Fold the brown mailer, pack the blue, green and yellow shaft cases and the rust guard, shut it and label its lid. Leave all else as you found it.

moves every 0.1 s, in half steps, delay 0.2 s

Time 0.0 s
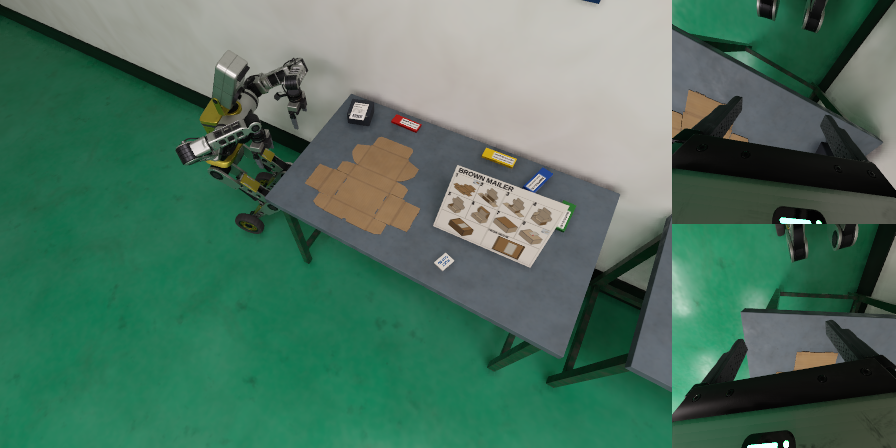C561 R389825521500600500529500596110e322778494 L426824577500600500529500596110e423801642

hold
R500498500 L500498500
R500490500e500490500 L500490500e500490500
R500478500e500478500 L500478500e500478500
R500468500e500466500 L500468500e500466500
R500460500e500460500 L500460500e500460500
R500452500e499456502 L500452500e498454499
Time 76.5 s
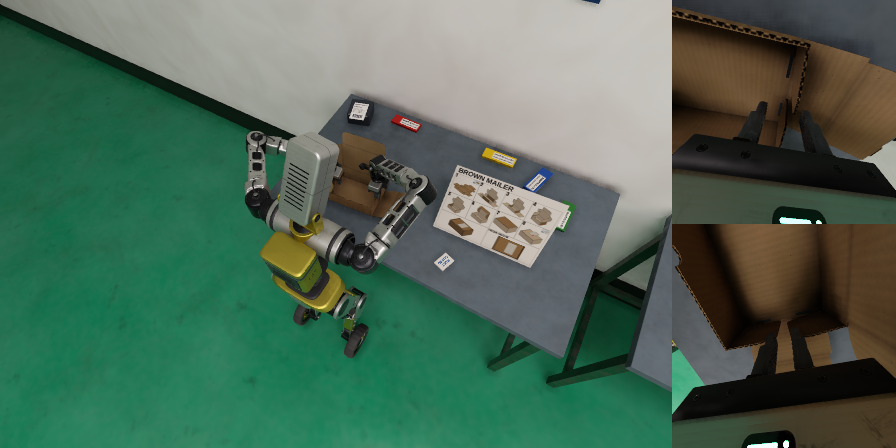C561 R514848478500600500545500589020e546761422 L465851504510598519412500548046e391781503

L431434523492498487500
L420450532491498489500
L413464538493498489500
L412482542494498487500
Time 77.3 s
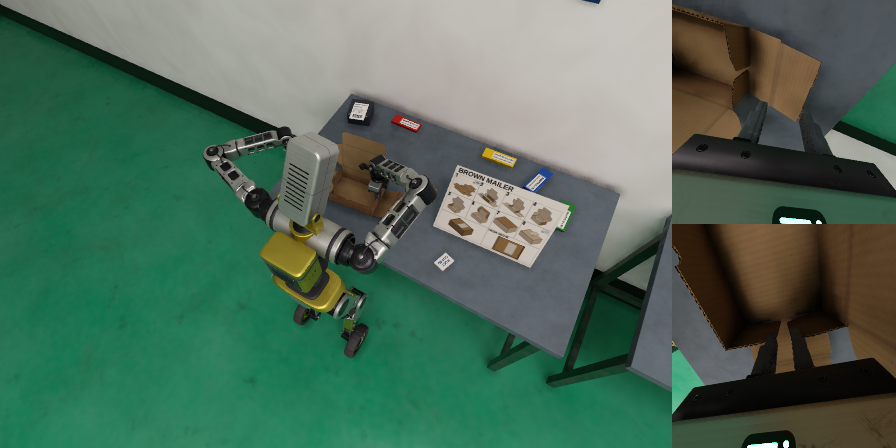C561 R514848478500600500545500589020e547761422 L433832516528595509413522545046e353777485

L432556547497498495500
L456538530
hold
hold
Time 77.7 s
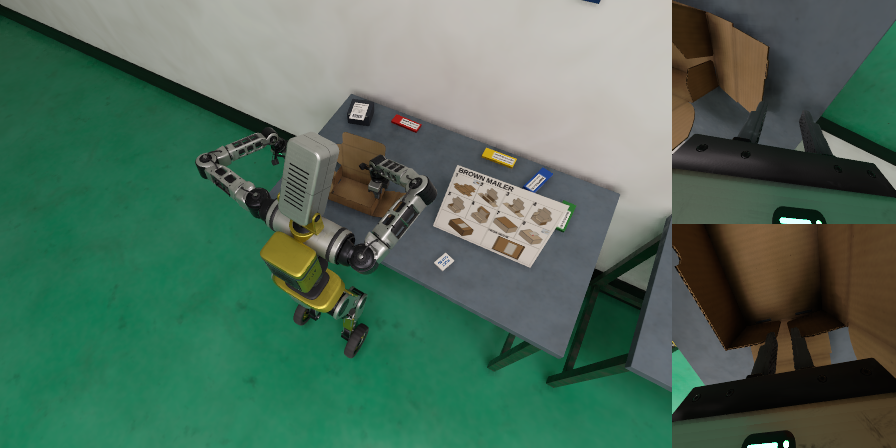C561 R514848478500600500545500589020e547761422 L418843526534594506414528544046e345779477

hold
hold
hold
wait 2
L503502503
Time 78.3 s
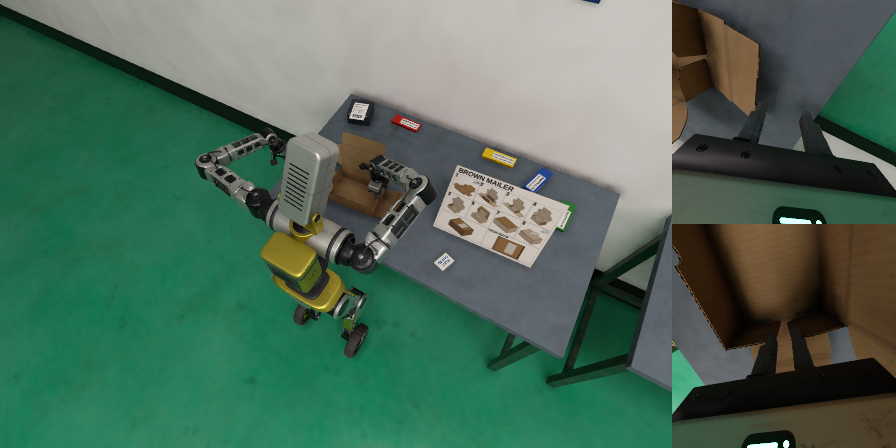C561 R514848478500600500545500589020e546761422 L417844526534594506414528544046e345780477

hold
hold
hold
R504512501 L502536501
R504514501 L505568497
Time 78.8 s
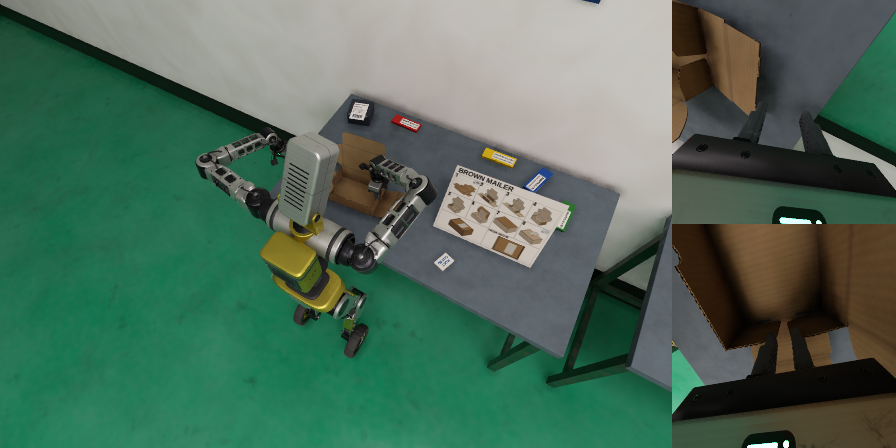C561 R514848478500600500545500589020e546761422 L418844526534594506414528544046e345780477

L521566488
R502514501 L541536480
L563476470499500497500
Re499506502 L578422463496500492500e514486515
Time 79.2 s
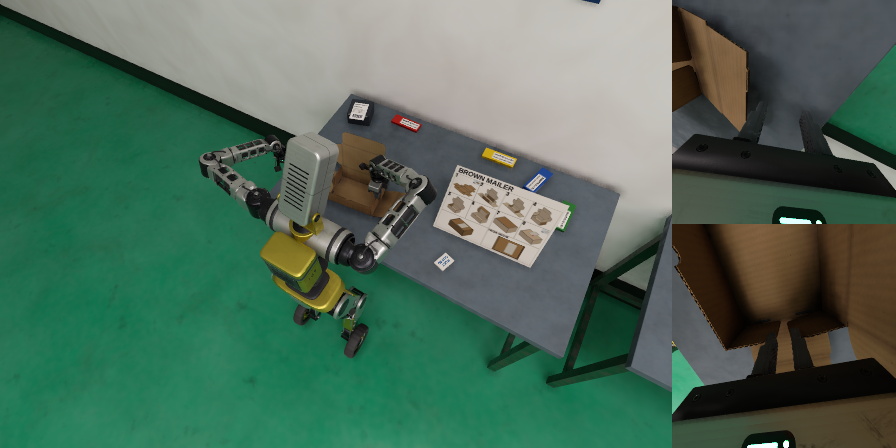C561 R515848478500600500545500589020e547761422 L421855524534594506414528544046e347781479

R503514499499500502500 L585416455494500487500
L581438453492500487500
L578462457491500484500
L576476462491500482500
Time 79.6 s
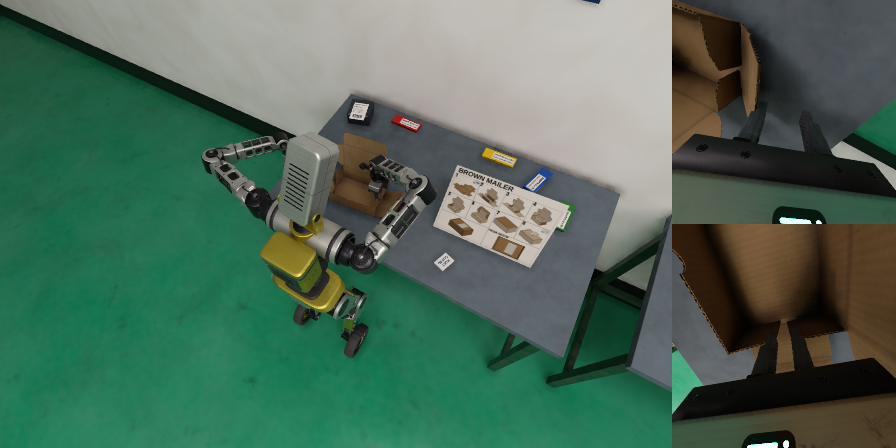C561 R515848478500600500546500589020e546761422 L436842516539592504416534542046e350779483

L573488464494500485500
L573498465495500490500
L568510468e544498534
L560520472e547498535
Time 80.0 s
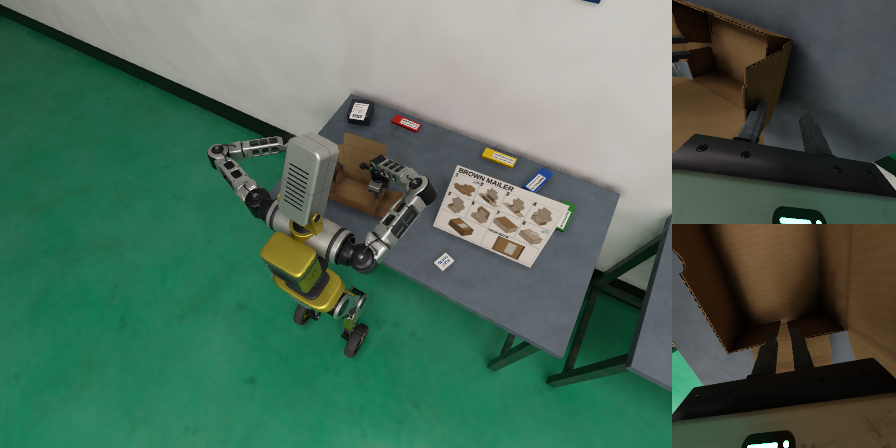C561 R515848478500600500546500589020e547761422 L452837507549587499420545540046e356779487

L545528479e540500526
L530532485
R501514498 L518534491
L510532495
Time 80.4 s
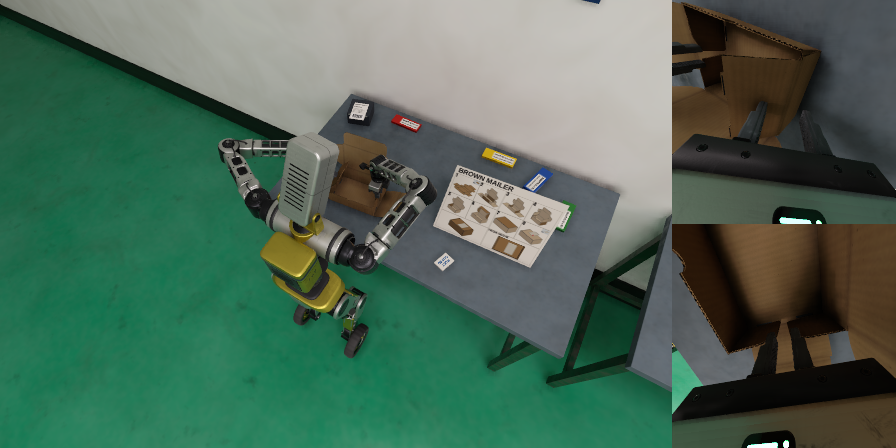C561 R515848478500600500546500589020e547761422 L464841502551586498421547540046e365779494

L507526498
L507522498501500504500
L506528502512498515500
L507534504525498527500
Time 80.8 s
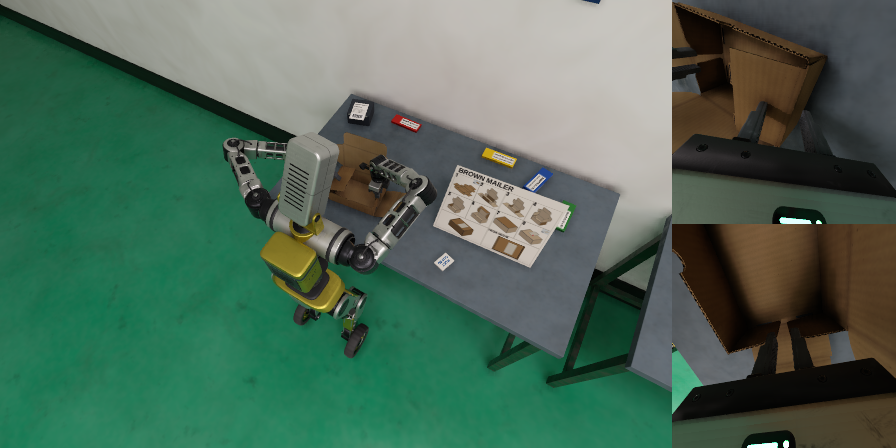C561 R515848478500600500546500589020e547761422 L467846500551586498421547540046e369781496

L506538508531496534500
L505538510531496534500
L503540509531496534500
L501538509532498532500
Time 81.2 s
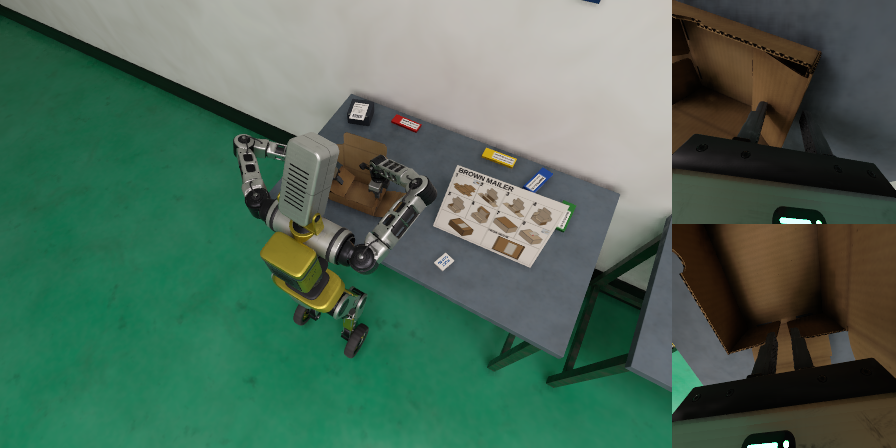C561 R515848478500600500546500589020e547761422 L468852501534593515414525544046e379781500

L499532510525498519500
L494526513517498506486
L487520513509500499500
L484514511504500499481
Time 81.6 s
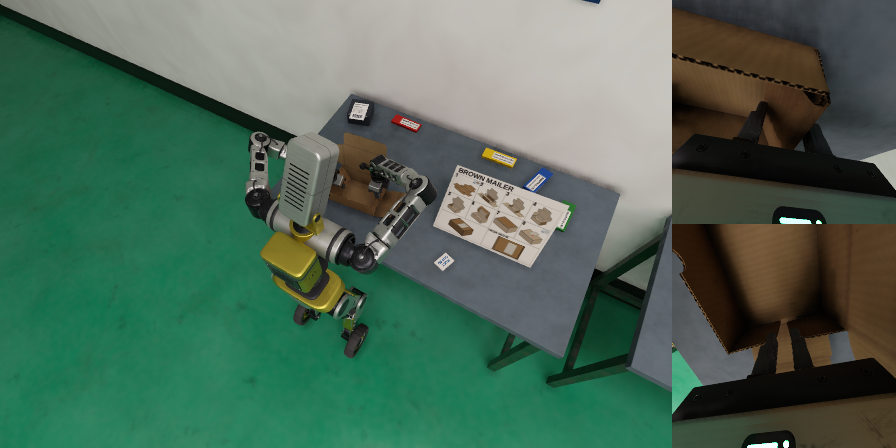C561 R515848478500600500546500589020e547761422 L468859502518592534411501545046e393783503

L482510511
L482512511501500504490
L487514508500500506490
L489514507500498506491
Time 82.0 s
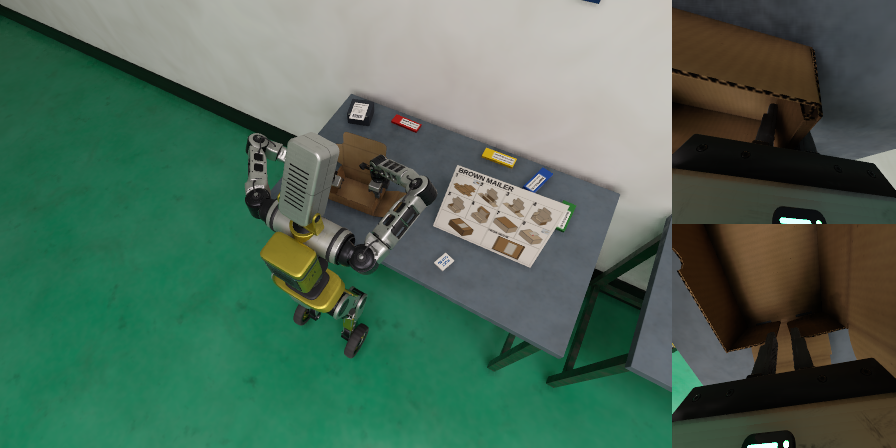C561 R515848478500600501546499589020e547761422 L467860503521591536411502546018e391784503

L492512506501498504494
L494512504499500502495
L494512504499500502495
hold
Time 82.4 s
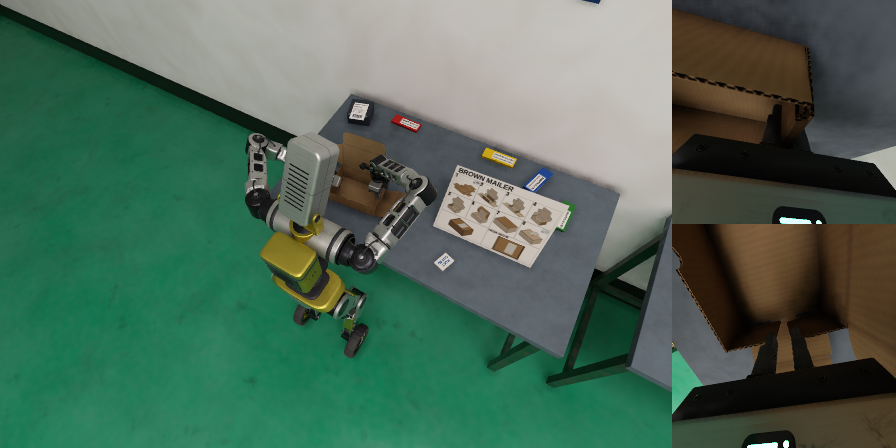C561 R515848478500600500546500589020e547761422 L465860504519591537411500545009e391784503

hold
R499508496 L497512503497500501507
R498474489 L497514503
R498438480500496500526 L497518503
R510428478505480497500 L497522503
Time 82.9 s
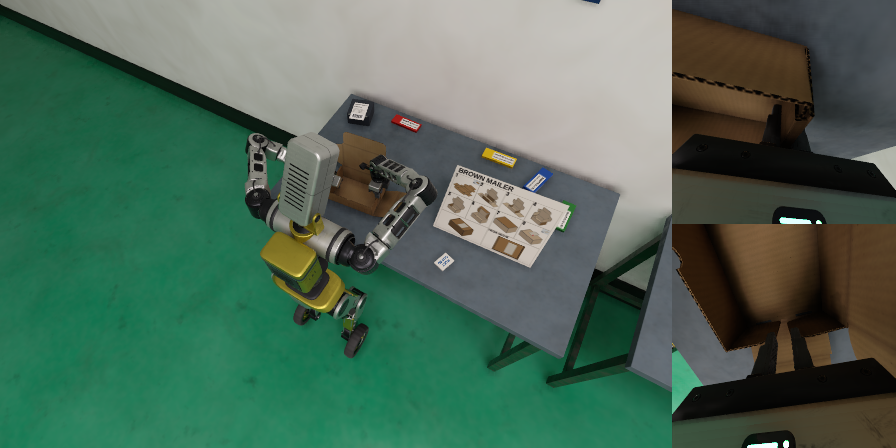C561 R515848478500600500546500589020e547761422 L465860504519591537411500546009e391784503

R521446475508462496500 L497530503
R534466474509452497500 L497532503
R541478472511450498500 L497528503
R548484472511452498500 L497528503
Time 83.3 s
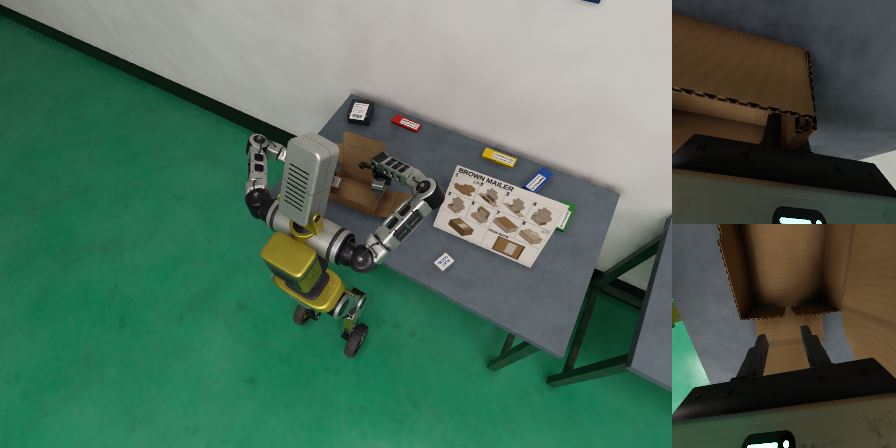C561 R517835472501600505528495596046e551754414 L465863504519591536411500546009e391785503

R548486472510452495500e535496434 L497524503
R549488472510452495500e531498432 L497516503
R549492472510452495500 L497508503
R550498470509452497500 L497506503
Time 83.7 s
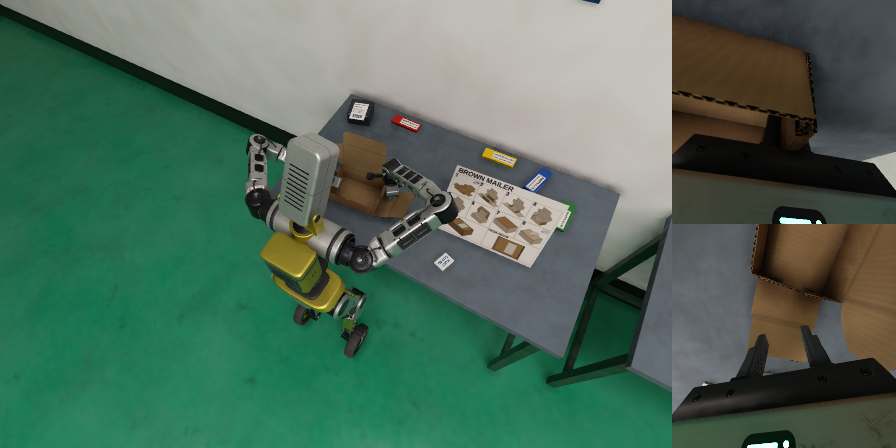C561 R527831465501599514491486599046e559753400 L465863504519592536411500546009e391785503

R549504472509450497500
R548512476510450495500
R549520479512452496500
R546528482512452496500
